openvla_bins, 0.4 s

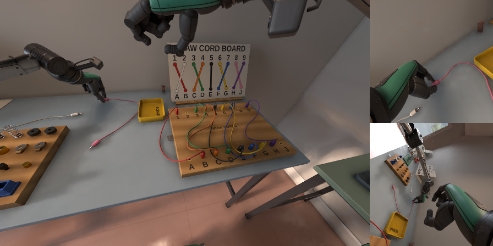R -56 -148 246, -42 23 88, -91 -14 -40, 13, tips 17 27 107, 17 67 107, 7 44 74, -10 40 66, -21 39 60. L -351 -107 530, 3 68 73, 19 71 -67, 1, tips 15 -35 124, 16 -57 126, 7 -44 63, -10 -42 57, -22 -41 52. Base. Camera 1165, 6 -73 -69

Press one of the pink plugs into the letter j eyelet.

128 128 128 128 128 128 36 128 128 128 128 128 128 128 128 128 128 128 128 128 128 128 181 118 81 157 196 128 0 128 128 128 128 128 128 128 128 128 128 128 128 128 128 128 128 128 128
